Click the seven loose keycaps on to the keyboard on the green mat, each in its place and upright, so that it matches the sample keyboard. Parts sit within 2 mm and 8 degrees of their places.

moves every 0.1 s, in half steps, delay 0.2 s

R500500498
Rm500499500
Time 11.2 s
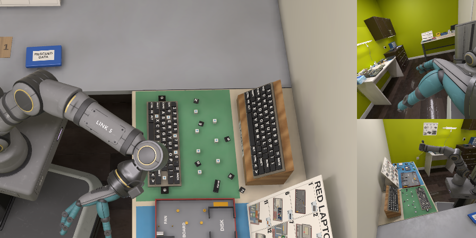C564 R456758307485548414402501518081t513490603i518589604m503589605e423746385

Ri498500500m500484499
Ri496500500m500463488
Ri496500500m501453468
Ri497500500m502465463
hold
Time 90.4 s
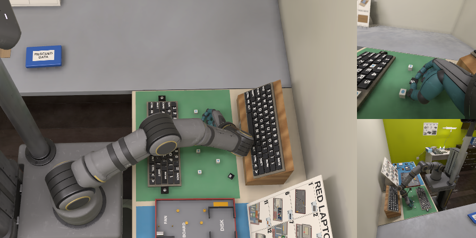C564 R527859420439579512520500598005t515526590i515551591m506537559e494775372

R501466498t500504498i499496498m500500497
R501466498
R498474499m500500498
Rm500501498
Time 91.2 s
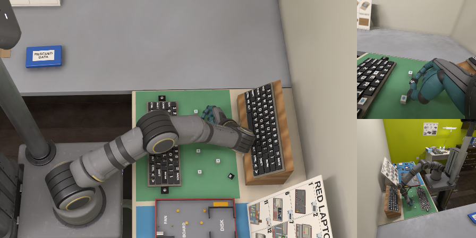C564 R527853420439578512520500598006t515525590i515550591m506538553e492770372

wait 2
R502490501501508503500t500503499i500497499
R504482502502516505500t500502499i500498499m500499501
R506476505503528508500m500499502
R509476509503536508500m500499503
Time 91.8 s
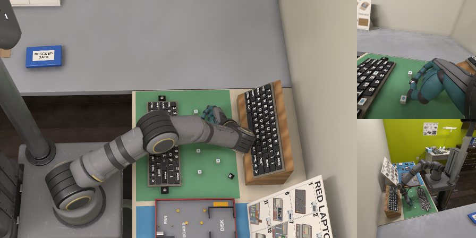C564 R527852420439578513522500598006t515525590i515550592m506538553e492770372

R511480509504544511500
R511482509504550511500
R507486508507552510500m500500501
R506488507507554510500
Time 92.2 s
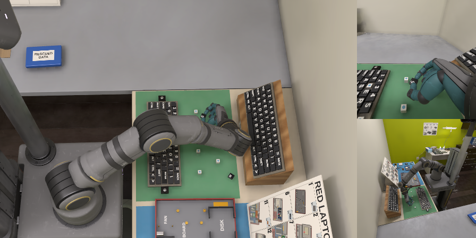C564 R528849422439575526540500592006t515525590i515550592m506537556e491766371

R505490504507554508500
R505492504506554507500
R503492503506552505500
R501492503505550504500
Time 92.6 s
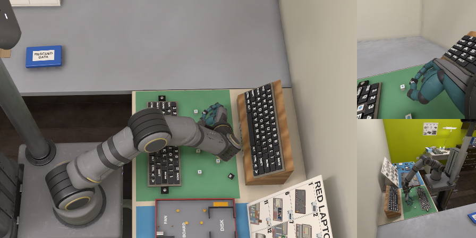C564 R530847424446571546565500576005t515526590i515550591m506537557e488760368

R499494502505550504500
R497496501505548504500
R496496498504546502500
R495496498504544502500
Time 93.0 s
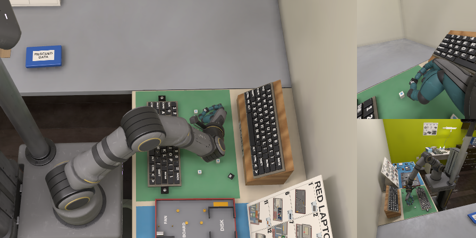C564 R530846426459568561583500556005t515526590i515550591m506537557e484754367

R493496497504544502500
R493498497504542502500
R493498497502540501500
R494498495502540501500
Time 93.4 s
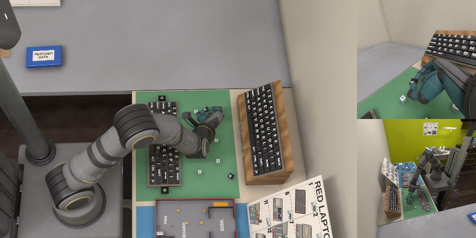C564 R530845426474566571594500534005t515526590i515550591m506537557e481750366

R492498494500538500500
R492498494500538500500
R490498493500538500500
R490498493500538500500
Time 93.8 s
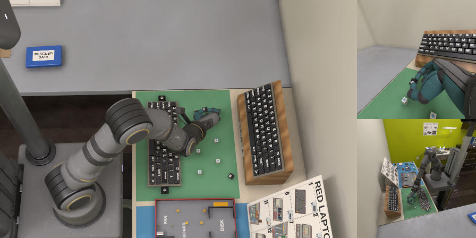C564 R529845425490565575599500514005t515526590i515550591m506537557e476748368

R490498493500538500500
R490498493500538500500
R488500492498538499500
R488500492498538499500
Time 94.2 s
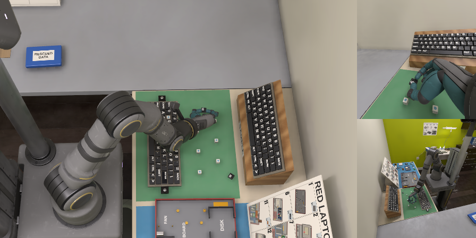C564 R528845425505565576600500493005t515526590i515550591m506537557e472746371

R486500492498538499500
R487500490497538501500
R487500490497536501500
R485500489497536501500
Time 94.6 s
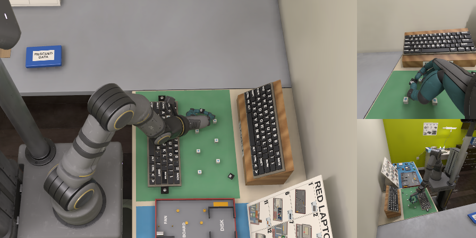C564 R527845424522566572596500471005t515526590i515550591m506537557e465745376

R483500490497536501500
R483500490497536501500
R483500488497536503500
R483500488497536503500
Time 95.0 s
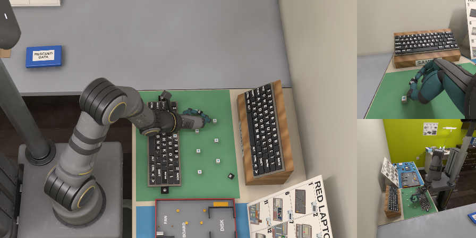C564 R525845422533567567590500455005t515526590i515550591m506537557e462744379

R482502487497538503500
R480502486497538503500
R478502486496540505500
R479502484496540505500
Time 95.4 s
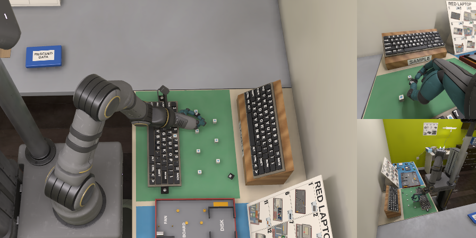C564 R522845420545568558579500439005t515526590i515550591m506537557e458744381

R477502483495542506500e486506516
R475504482495544506500
R472504480494546508500
R470506480494546508500
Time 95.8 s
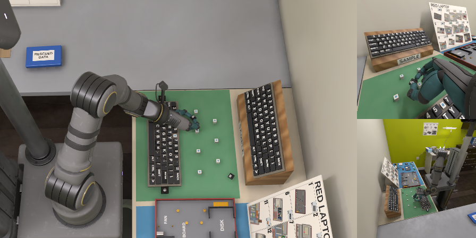C564 R519845417554571545564500423005t515526590i515550591m506537557e456745384

R469506477495548511500
R467508476495548511500
R463508474494550513500
R462512472496550514500
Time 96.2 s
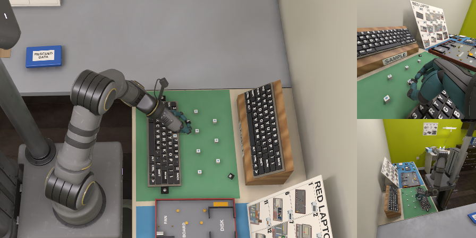C564 R515846414560574529543500410005t515526590i515550591m506537557e455747386

R465512475496548514500
R469514477499542513500
R473518481498534510500
R481520485499524508500
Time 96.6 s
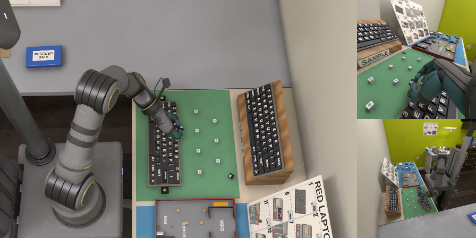C564 R509848410561579511518500402005t515526590i515550591m506537557e457749388

R489516491500516504500
hold
hold
hold
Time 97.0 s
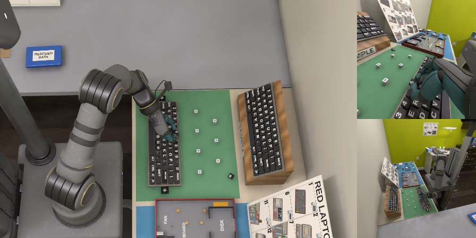C564 R506851407558581502504500400005t515526590i515550591m506537557e459751389

R501500498499500502500
hold
hold
hold
hold
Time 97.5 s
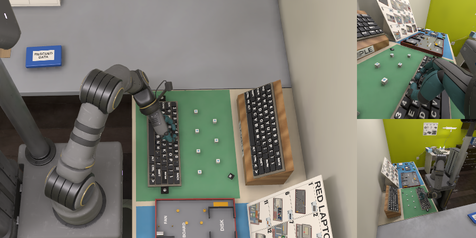C564 R506851407558582502504500400005t515526590i515550591m506537557e459752389

hold
R502498496
hold
hold
R502500496
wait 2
R501508498501498498500t501504499i500496498
R501518498501496498500i501496498m500500499
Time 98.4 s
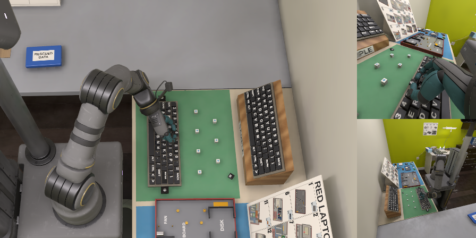C564 R506851407558582502504500400005t515526590i515551591m506537557e459751389

R501522498m500500498
R501520498502496501500
R500514500m500501498
R501510498i500497499
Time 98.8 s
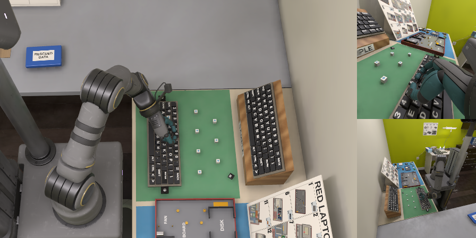C564 R506854407558581503505500400005t515526591i515550591m506537556e460753390

R501504498500500500500t500501500i500499500m500500501
Rt500499500i500501500
Ri500502500
R501502498t500497500i500503500
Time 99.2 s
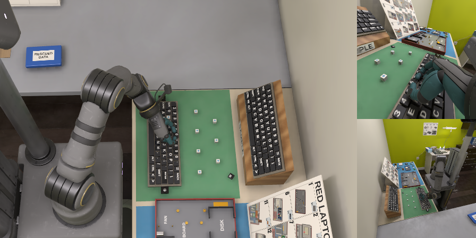C564 R506855407558581504506500400006t516525591i515550591m506537555e460753391

Rt499496500i499503500
Rt499495501i499504501
Ri499504501
Rt499497501
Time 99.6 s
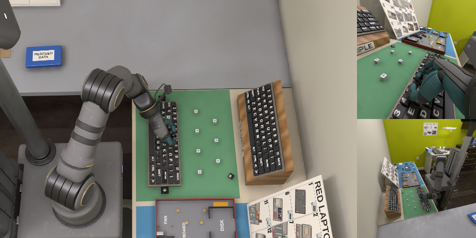C564 R506855407558581504506500400009t516523590i515552590m506537556e460754391

R501500498i500503501
R501498498i500503501
R503494499
R505490498t498501500i499499501m500500507
Rt499505500i500496500
R505494498i500495500
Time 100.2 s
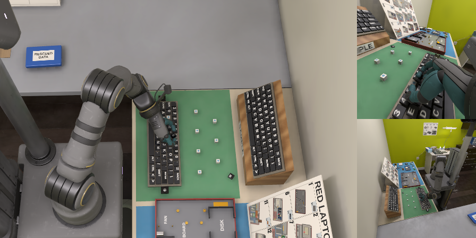C564 R506855407558581504506500400014t515520591i515556592m506537556e460753391

Rt501505500i501495500
R503498499i501495500
Rt500502500i500495500
Rt500502500i501495500
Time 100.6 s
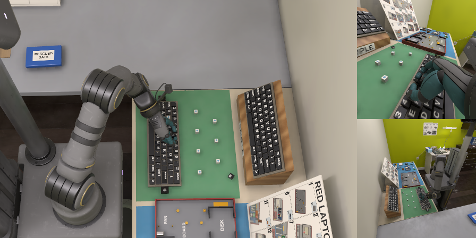C564 R506854407558581504506500400007t514525591i515552592m506537562e460753390

Rt500502500i501495500
Rt500499499i500498499
R500504500t500502498i500496497m500500498
R500508500t500506496i501493495m500500497
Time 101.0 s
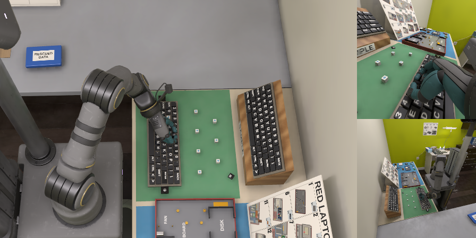C564 R506854407558581503506500400002t515527591i516547593m506537562e460753390

R500510500t501508496i502492495
R500512500m500500497
R499514502
R501514503t501506498i501491496m500500498
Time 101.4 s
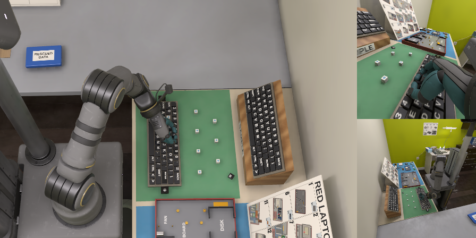C564 R506854406558581503506500400001t515528589i516546591m506537560e460753391

R499512502m500500498
Ri499491495m500500498
Rt500505499i497493497m500500498
Rt500506498i497492496m500500498
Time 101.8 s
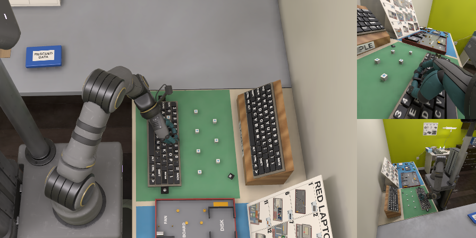C564 R506856407558581504506500400000t516530589i520544591m506537556e460754391

Rm500500498
Ri497492495m500500498
R500506500
R500510500
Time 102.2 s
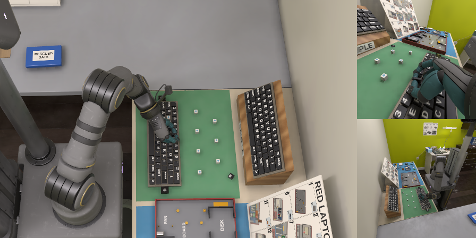C564 R506856407558581504506500400000t516531589i519543591m506537554e460754391

R499514502499500502500
R499516502
hold
hold
hold
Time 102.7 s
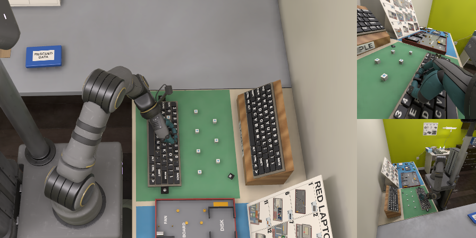C564 R506856407558581504506500400000t515530589i517544591m506537553e461754391

R499508502
R499500502
R499492502
R496482498
R477472483e479474484
R457468469
R457474469t501509496i501491494
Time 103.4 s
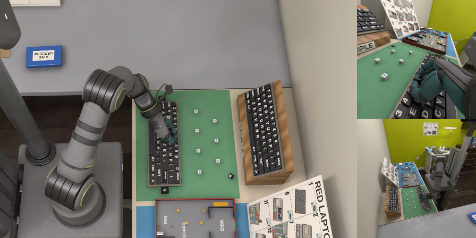C564 R506855407557582504506500400000t515530589i517544592m506537553e460753390

Rt501507497i501493496
R490494489t500506498i500494497
Rt501504498i501495497
hold
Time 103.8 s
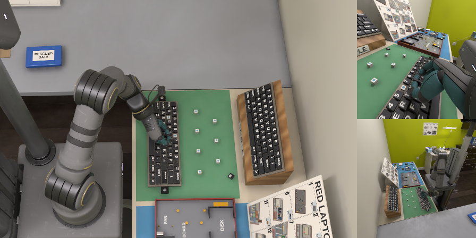C564 R500851403558582504506500400000t515530590i516543592m506537553e456749388

Rt501505498
R503500497
R522498495500502500500
R544498491
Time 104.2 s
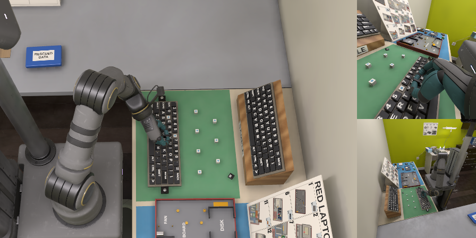C564 R500851403558582503506500400000t515530590i516543592m506537553e456748387

R568500487
R579506485500502500500
R579514485500502500500
R568520485
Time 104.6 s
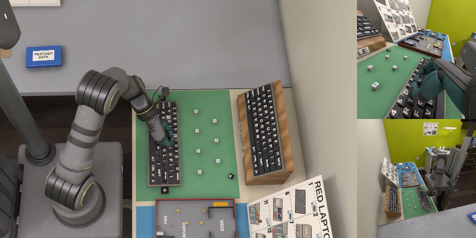C564 R505851402558582503505500400000t515530590i516543592m506537553e458749387

R550524486500502500500
R535526490
R519526493
R508522497
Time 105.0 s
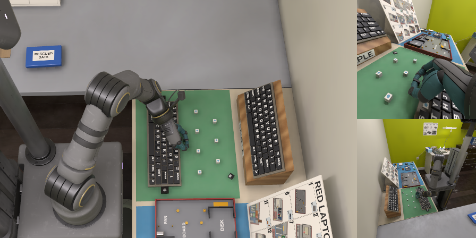C564 R516854400557582502504499400000t515530590i516543592m506537553e463752388

R503516497
R501510498t500504498i500497498
R501506498t500501499i500499499
Rt500499500i500501500
